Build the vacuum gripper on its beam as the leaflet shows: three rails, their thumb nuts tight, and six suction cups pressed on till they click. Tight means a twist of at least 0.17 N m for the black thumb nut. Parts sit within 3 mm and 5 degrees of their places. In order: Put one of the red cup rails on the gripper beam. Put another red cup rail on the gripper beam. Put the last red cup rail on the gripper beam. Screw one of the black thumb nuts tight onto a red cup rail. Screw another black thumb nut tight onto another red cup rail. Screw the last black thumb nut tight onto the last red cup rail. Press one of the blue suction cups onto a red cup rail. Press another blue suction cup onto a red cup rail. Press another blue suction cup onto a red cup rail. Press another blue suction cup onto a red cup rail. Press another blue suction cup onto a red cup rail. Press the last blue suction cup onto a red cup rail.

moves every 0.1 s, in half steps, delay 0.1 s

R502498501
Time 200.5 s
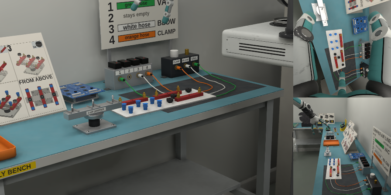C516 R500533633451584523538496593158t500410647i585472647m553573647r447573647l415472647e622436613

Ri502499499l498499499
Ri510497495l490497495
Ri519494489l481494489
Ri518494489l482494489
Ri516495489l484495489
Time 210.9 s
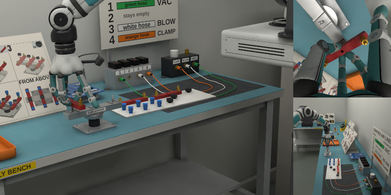C516 R441603604502600503421504439015t500482647i595469643m509512645r491512646l405469643e528489608

R502516501
R503514499t501523485m499481490r498485494
hold
R504500500
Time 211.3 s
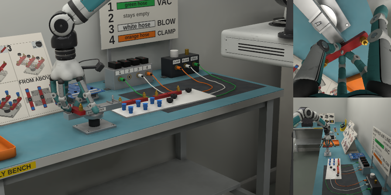C516 R440607604502600503421504439015t500482647i595469643m509512645r491512646l405469643e527492608

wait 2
Rt500517490i503499498m498487493r500490496l497499498
R504502501t500505497i501500499m500496498r499497499l499500499
R504504501t500499500i501500500m501500500r499500500l499500500
R504504500m501501500r499501500
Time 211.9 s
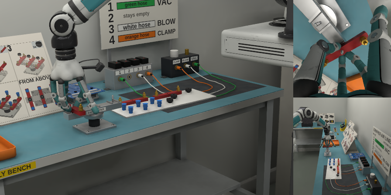C516 R440607604502600503421503439016t500481647i595470644m509512645r491512646l405470644e527492608

R504502500t500500499i502499499l498499499
R506498500m502501500r498502501
R506486500t500498499i503499498m504504501r496505501l497499498
R504470501t500494499i507497495m507507501r493509501l493497495
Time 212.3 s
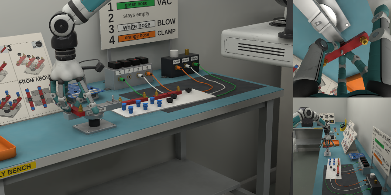C516 R440607604502600503421503439019t500479647i596469643m509513645r491513645l404469643e527492608

R505458504t500495500i512496491m506507501l488496491
R510458512500498500500t500498500i509497493m503504500r497504500l491497494
R524468534500490500500i510497492m500501500l490497492
R537478556500478500500i508497493
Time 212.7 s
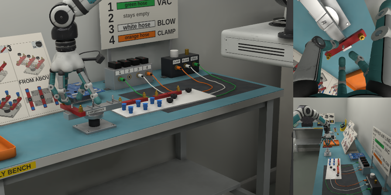C516 R441600605502600503421504439035t500474646i603467638m515520646r485521646l396466637e529487609

R553484581498456499500l494498494
R564490603498436499500l496499496
R570496611498426499500i504499496l497499497
R570502611498422499500l498499498
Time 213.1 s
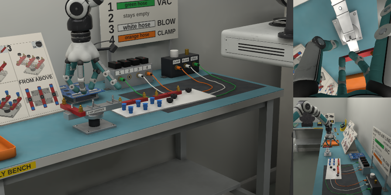C516 R452597623501600502445503417034t500475646i609464633m514520646r485521646l390465632e535476617

R569506608498422499500
R568510606498424499500l496499496
R568516606498424499500
R566522605500424500500
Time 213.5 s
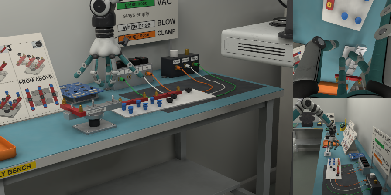C516 R467599647500600501501501400034t500475646i609465633m514520646r485521646l390464632e542469629

R562528598500432500500
R557536587500442500500
R544536565502462501500
R527530542502484501500
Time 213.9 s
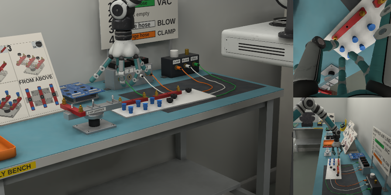C516 R480606669500600499551499414034t500475646i609465633m514520646r485521646l389464631e546469641

R514518520500494500500
R506504507
hold
hold
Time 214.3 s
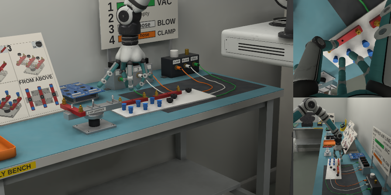C516 R484610675500600499557500418034t500475646i609465633m514520646r485521646l389464631e545471645

R503518499
R500538500502500501500
R500548500
R503546499
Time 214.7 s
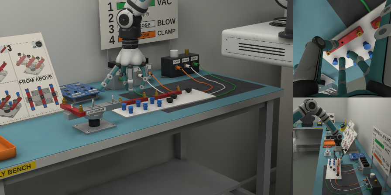C516 R484615675500600500557500418034t500475646i609465633m514520646r485521646l389464631e544474646

R503538499
R502526501
R504512500
R504502500
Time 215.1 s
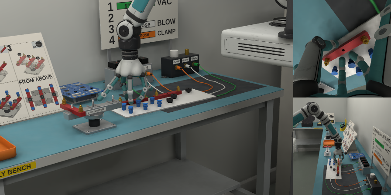C516 R483623675500600500557500418034t500475646i609465633m514520646r485521646l389464631e540480647

hold
hold
Rt500503500m499498500r501498500l498499498
Rt500505500m498497500r502497500
hold
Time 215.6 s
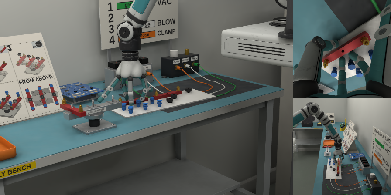C516 R484624675500600500557500418033t500475646i609465633m514520646r485520646l389464631e540480647

Rt500505500m498497500r503497500
Rt500505500m498497500r503497500
Rt500505500m498497500r503497500
Rt500499500m498497500r502496500
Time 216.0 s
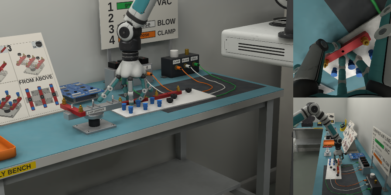C516 R484624675500600500557501418023t500481647i609465633m512516646r488517646l389464631e540480647

Rm500501500r501498500
Rt500509496i503499498m496495497r503495497l500500499
Rt500518491i499500500m492489493r507490493l503501502
Rt500522487i496501503m489485490r510485489l505502505
Ri494502505m491485490l505502504
